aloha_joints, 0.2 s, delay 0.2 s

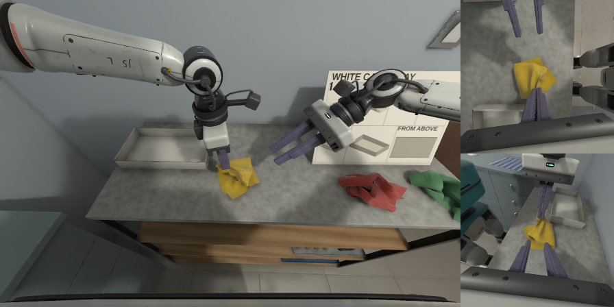R joints 100 59 -107 100 -42 60 -72, 443 -133 1013, -9 72 -69, 99 12 0, 35. L joints 113 19 -111 100 -69 66 -8, 428 14 989, 2 -13 -99, -99 -12 -1, 2. Torso joints 384. Base. Head 0 49. Camera 148 0 1351, 66 0 -75, 0 -100 0
[1.981, 0.325, -1.940, 1.753, -1.203, 1.158, -0.147, 0.02, 1.754, 1.021, -1.862, 1.747, -0.733, 1.049, -1.248, 0.27, 0.384, 0.000, 0.000, 0.000, 0.000, 0.848]

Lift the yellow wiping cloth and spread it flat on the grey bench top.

[2.044, 0.316, -1.876, 1.685, -1.123, 1.296, -0.230, 0.04, 1.757, 1.077, -1.840, 1.755, -0.703, 1.064, -1.258, 0.31, 0.384, 0.000, 0.000, 0.000, 0.003, 0.847]
